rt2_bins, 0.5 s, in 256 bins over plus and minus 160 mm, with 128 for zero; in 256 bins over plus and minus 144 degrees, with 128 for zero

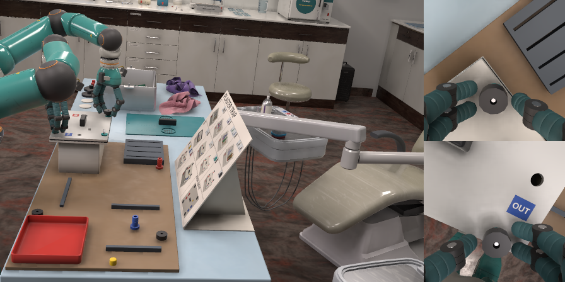R 332 52 153, 0 0 -100, 49 -87 0, 33, tips 0 -26 145, 12 25 146, -12 24 147. L 473 218 153, 0 0 -100, 78 -63 0, 33, tips 0 25 146, 12 -25 147, -12 -25 146. Base. Camera 571 -1431 720, 14 92 -37, 99 -11 10

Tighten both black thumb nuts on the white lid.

0 127 127 128 128 128 182 187 128 128 128 128 128 128 128 128 128 128 129 128 128 128 176 189 128 128 128 128 128 128 128 128 128 128 128 128
